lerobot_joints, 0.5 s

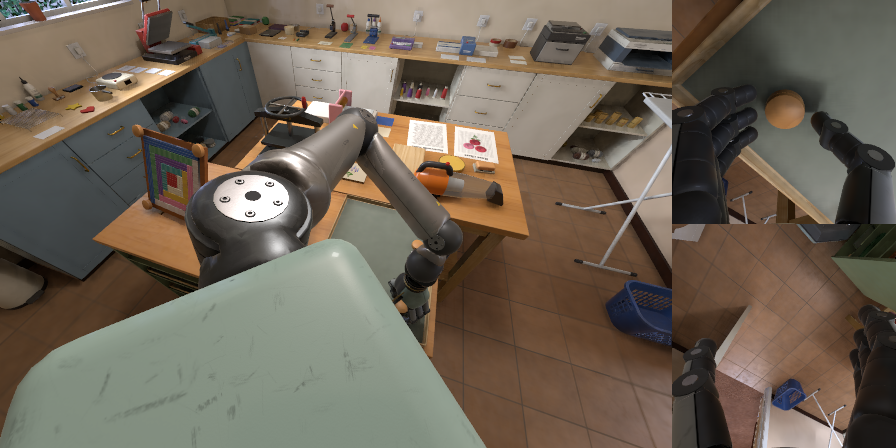R joints -3 134 20 124 -72 44 50, 390 -358 442, 0 0 -100, 0 100 0, 126, tips 0 -75 145, 23 74 147, 0 74 147, -23 74 147. L joints 77 46 -111 119 -65 -22 75, 370 197 35, 0 -3 -100, -9 100 -3, 51, tips 0 35 145, 23 -33 147, 0 -33 147, -23 -33 147. Torso joints 869. Base. Head 64 52. Camera 86 67 731, 27 55 -79, 90 -44 0
{"right_j1.pos": -3.3, "right_j2.pos": 134.3, "right_j3.pos": 20.2, "right_j4.pos": 123.6, "right_j5.pos": -71.9, "right_j6.pos": 43.5, "right_j7.pos": 50.4, "right_grip.pos": 100, "right_thumb_x.pos": 0.0, "right_thumb_y.pos": -75.3, "right_thumb_z.pos": 145.1, "right_index_x.pos": 23.0, "right_index_y.pos": 73.6, "right_index_z.pos": 146.7, "right_middle_x.pos": 0.0, "right_middle_y.pos": 73.6, "right_middle_z.pos": 146.7, "right_ring_x.pos": -23.0, "right_ring_y.pos": 73.6, "right_ring_z.pos": 146.7, "left_j1.pos": 76.8, "left_j2.pos": 45.8, "left_j3.pos": -111.4, "left_j4.pos": 119.4, "left_j5.pos": -64.8, "left_j6.pos": -22.4, "left_j7.pos": 75.1, "left_grip.pos": 40, "left_thumb_x.pos": 0.0, "left_thumb_y.pos": 35.2, "left_thumb_z.pos": 145.2, "left_index_x.pos": 23.0, "left_index_y.pos": -33.0, "left_index_z.pos": 146.8, "left_middle_x.pos": 0.0, "left_middle_y.pos": -33.1, "left_middle_z.pos": 146.9, "left_ring_x.pos": -23.0, "left_ring_y.pos": -33.1, "left_ring_z.pos": 146.8, "t1.pos": 869.4, "forward.pos": 0.0, "left.pos": 0.0, "turn_left.pos": 0.0, "pan.pos": 63.8, "tilt.pos": 51.9}

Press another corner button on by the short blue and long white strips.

{"right_j1.pos": -3.4, "right_j2.pos": 134.4, "right_j3.pos": 20.2, "right_j4.pos": 123.5, "right_j5.pos": -71.9, "right_j6.pos": 43.5, "right_j7.pos": 50.4, "right_grip.pos": 100, "right_thumb_x.pos": 0.0, "right_thumb_y.pos": -75.3, "right_thumb_z.pos": 145.1, "right_index_x.pos": 23.0, "right_index_y.pos": 73.6, "right_index_z.pos": 146.8, "right_middle_x.pos": 0.0, "right_middle_y.pos": 73.6, "right_middle_z.pos": 146.8, "right_ring_x.pos": -23.0, "right_ring_y.pos": 73.6, "right_ring_z.pos": 146.8, "left_j1.pos": 75.2, "left_j2.pos": 45.5, "left_j3.pos": -111.8, "left_j4.pos": 117.7, "left_j5.pos": -63.1, "left_j6.pos": -23.4, "left_j7.pos": 73.5, "left_grip.pos": 39, "left_thumb_x.pos": 0.0, "left_thumb_y.pos": 33.5, "left_thumb_z.pos": 145.1, "left_index_x.pos": 23.0, "left_index_y.pos": -32.7, "left_index_z.pos": 146.8, "left_middle_x.pos": 0.0, "left_middle_y.pos": -31.9, "left_middle_z.pos": 146.9, "left_ring_x.pos": -23.0, "left_ring_y.pos": -32.8, "left_ring_z.pos": 146.8, "t1.pos": 869.3, "forward.pos": 0.0, "left.pos": 0.0, "turn_left.pos": 0.0, "pan.pos": 63.7, "tilt.pos": 51.9}
